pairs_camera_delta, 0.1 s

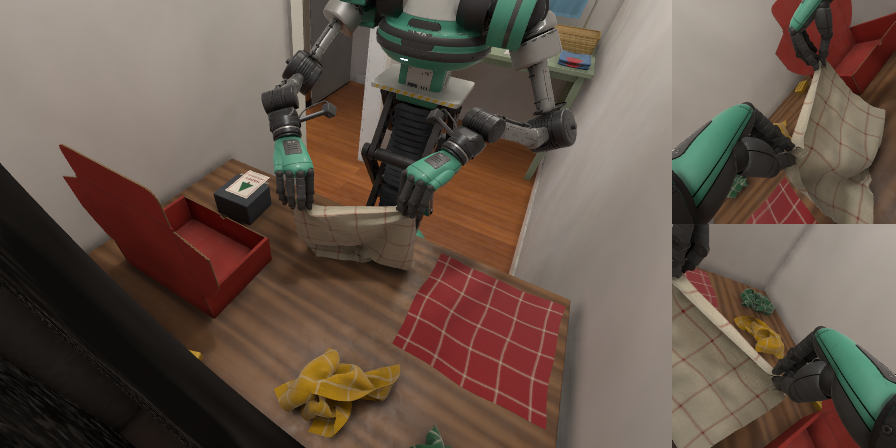R -66 -46 717, 4 87 49, 28 46 -85, 0, tips 13 41 124, 22 53 127, 4 52 126, -13 47 122, -28 49 109. L 146 -37 716, -27 79 56, 80 -14 59, 0, tips 14 -39 125, 22 -51 126, 4 -51 127, -12 -47 122, -28 -49 109. Base. Camera 694, 4 -71 -70

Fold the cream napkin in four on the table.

R: position x=-3 y=+22 z=-3 rotation rx=-1.9 ry=+1.7 rz=+1.7 thumb thumb_x=+3 thumb_y=+10 thumb_z=-3 index index_x=-1 index_y=-9 index_z=-3 middle middle_x=+0 middle_y=-4 middle_z=-2 ring ring_x=+0 ring_y=+1 ring_z=+0 little little_x=+0 little_y=+0 little_z=+0 | L: position x=+2 y=+24 z=-2 rotation rx=-0.9 ry=-1.3 rz=+0.5 grip=+1 thumb thumb_x=+2 thumb_y=-14 thumb_z=-4 index index_x=-2 index_y=+10 index_z=-3 middle middle_x=+0 middle_y=+4 middle_z=-2 ring ring_x=+0 ring_y=+0 ring_z=+0 | base forward=+0 left=+0 turn_left=+0.0
